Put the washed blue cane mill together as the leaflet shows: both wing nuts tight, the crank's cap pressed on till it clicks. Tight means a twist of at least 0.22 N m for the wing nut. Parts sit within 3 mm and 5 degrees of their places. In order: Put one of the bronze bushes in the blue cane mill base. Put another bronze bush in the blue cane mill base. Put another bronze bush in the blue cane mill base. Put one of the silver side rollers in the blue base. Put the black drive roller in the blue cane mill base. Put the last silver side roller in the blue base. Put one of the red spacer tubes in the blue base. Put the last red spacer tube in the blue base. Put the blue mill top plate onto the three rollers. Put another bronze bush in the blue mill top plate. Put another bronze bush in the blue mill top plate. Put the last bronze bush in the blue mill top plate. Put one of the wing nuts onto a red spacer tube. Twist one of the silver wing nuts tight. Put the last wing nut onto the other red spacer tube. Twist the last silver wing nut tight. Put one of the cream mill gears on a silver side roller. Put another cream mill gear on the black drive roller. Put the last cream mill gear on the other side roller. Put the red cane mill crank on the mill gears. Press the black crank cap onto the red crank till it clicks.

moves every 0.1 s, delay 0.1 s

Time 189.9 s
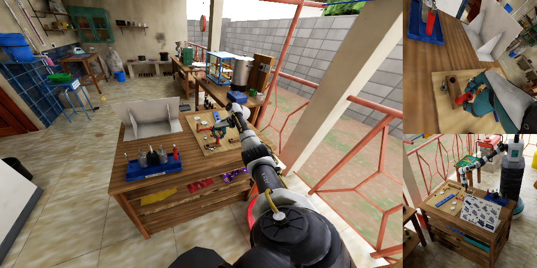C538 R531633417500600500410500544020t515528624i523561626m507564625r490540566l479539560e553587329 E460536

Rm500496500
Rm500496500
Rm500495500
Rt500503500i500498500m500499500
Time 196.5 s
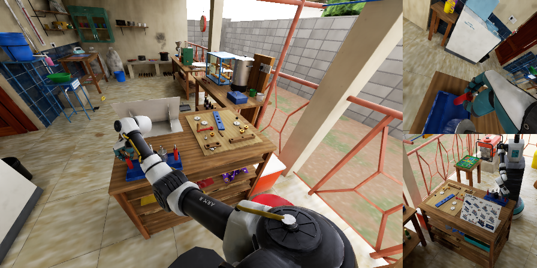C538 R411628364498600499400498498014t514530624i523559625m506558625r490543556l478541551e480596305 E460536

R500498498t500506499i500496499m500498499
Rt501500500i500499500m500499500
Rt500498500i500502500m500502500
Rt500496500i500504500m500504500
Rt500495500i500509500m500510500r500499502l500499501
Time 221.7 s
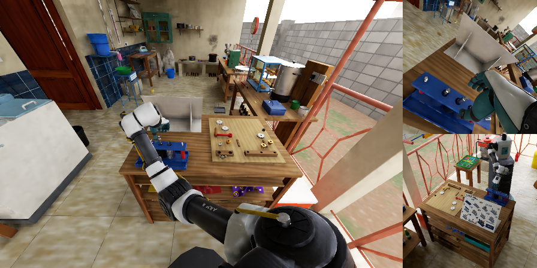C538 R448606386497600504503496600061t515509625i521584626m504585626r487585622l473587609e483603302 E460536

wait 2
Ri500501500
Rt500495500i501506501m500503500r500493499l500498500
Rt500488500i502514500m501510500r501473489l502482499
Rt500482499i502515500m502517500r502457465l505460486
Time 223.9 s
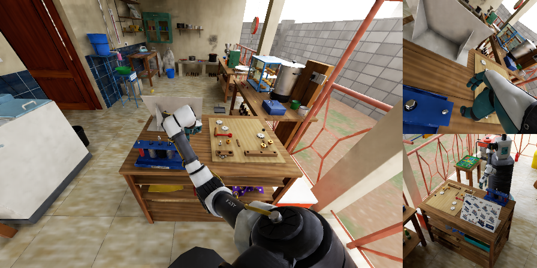C538 R492614394498600503530497595048t515516624i524578626m506578625r490540566l479539559e513613310 E460536

R557509510500511499500t501516497i499493499m500492498r500500498l500501498
R558510510500511499500t500504499i500497499m500498499r500500499l499500500
R557509509500511500500t500497500i501500500m500501500r500499500l500500501
R557509509500510500500i501503500r500500501
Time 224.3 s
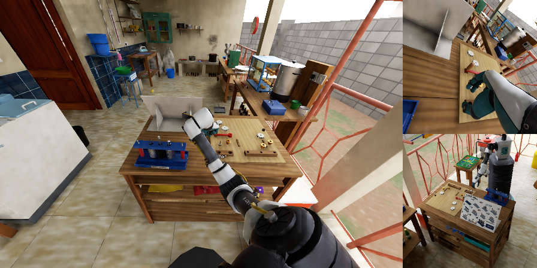C538 R515619398499600503544498590034t515524623i523573625m506573624r490540565l478539559e534613313 E460536

R557509509500510500500
R557510509499511500500
R558509509500511500500
R557509509500511500500
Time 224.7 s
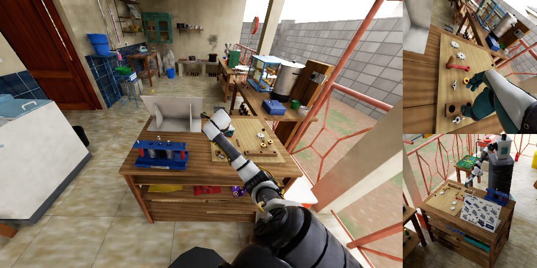C538 R537623402499600502556499583044t515517624i524576625m506576625r490540566l479539560e557607314 E460536

R557509509500510499500
R557509509500510499500
R557509509500511500500
R557509509500511500500
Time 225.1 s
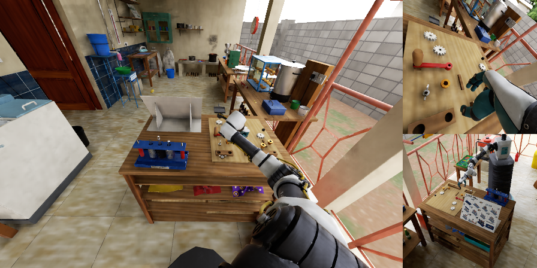C538 R560628406500600502568498574044t515517624i524576625m506576625r490540566l479539560e575596313 E460536

R557510509500511500500
R556510509500510500500
R557510509500510500500
R557509509500510499500
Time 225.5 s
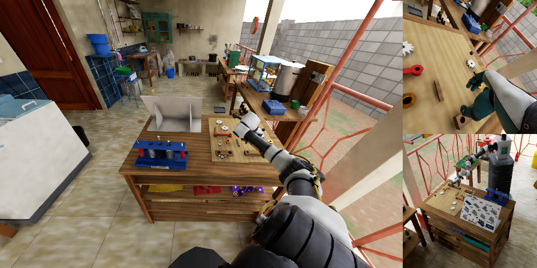C538 R583633410499600502578500563044t515517624i524576625m506576625r490540566l479539560e582588313 E460536

R556509508500510499500
R548509506500509499500
R538507505500507499500
R522504502499505499500
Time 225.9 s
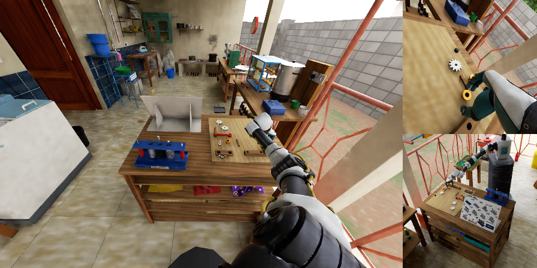C538 R604637414499600501585500552044t515517624i524576625m506576625r490540566l479539560e576588317 E460536

R509501499
R500499498
hold
hold
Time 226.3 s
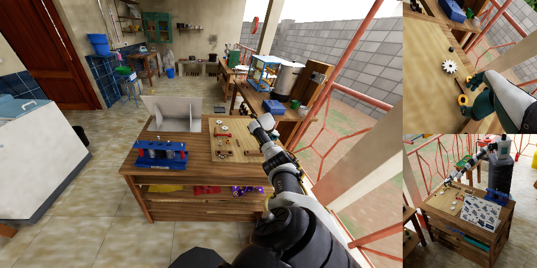C538 R608638414500600500587500549044t515517624i524576625m506576625r490540566l479539560e571588321 E460536

hold
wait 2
R498498496
hold
hold
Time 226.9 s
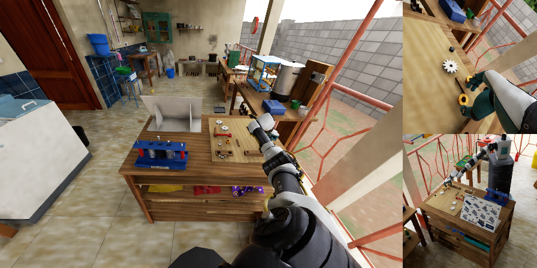C538 R608638414500600500587500550044t515517624i524576625m506576625r490540566l479539560e570589321 E460536

hold
hold
R499503497
R500509496501500501500
R499514496
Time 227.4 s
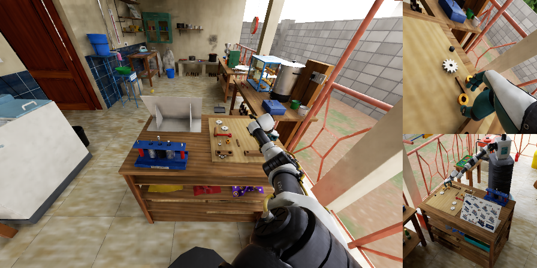C538 R608639414500600500587500550044t515517624i524576625m506576625r490540566l479539560e571589320 E460536

R500513497
R499509497
hold
hold
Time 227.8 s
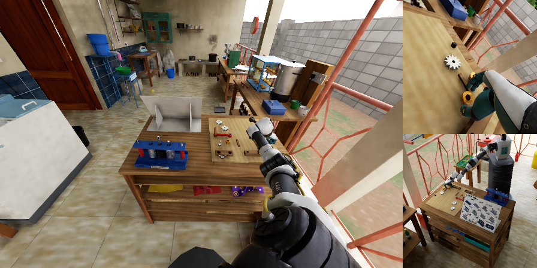C538 R608645414499600501587500550044t515517624i524576625m506576625r490540566l479539560e569591320 E460536

Rt500505500i500496500m500496500
hold
Rt500505500i500496500m500496500
Rt500504500i500496500m500496500
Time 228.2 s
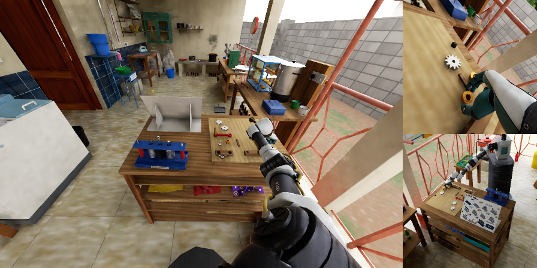C538 R608645414499600501587500550037t515521624i524573625m506573625r490540566l479539560e569591320 E460536

Rt500504500i500496500m500496500
Ri500496500m500496500
Rt500504500i500496500m500496500
Rt500504500i500496500m500496500
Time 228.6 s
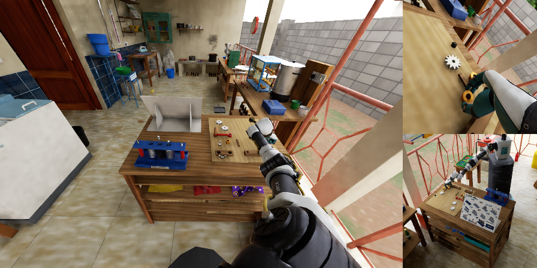C538 R608645414499600501587500550029t515525624i524568625m506568625r490540566l479539560e569591320 E460536

Rt500499500i499499500m501500500
Rt500505499i499499500m500498499l500500499
Rt501511497i499497499m500496498r500500497l500500497
Rt501515496i499494499m500494498l501500497
Rm500494498r500500497
